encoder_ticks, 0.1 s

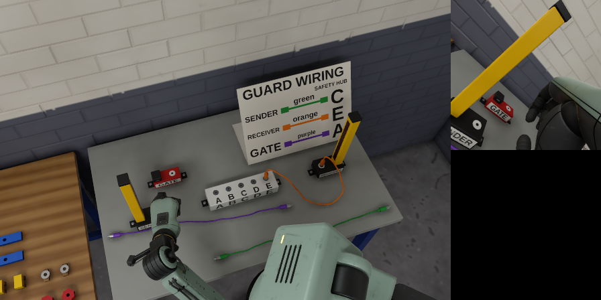R joints 5 0 129 -49 -87 29, 505 -211 136, 7 -44 -90, 55 -73 40, 12, tips 22 34 129, 23 79 131, 8 52 89, -13 48 80. Torso joints 650. Base. Camera 98 188 1376, 24 -47 -85, -89 -45 -1
2110,2050,3521,1493,1058,2375,12,22,34,129,23,79,131,8,52,89,-13,48,80,650,0,0,2048

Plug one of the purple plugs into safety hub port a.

2069,2064,3535,1563,1031,2470,12,22,34,129,23,78,130,8,52,89,-13,48,79,650,0,0,2048
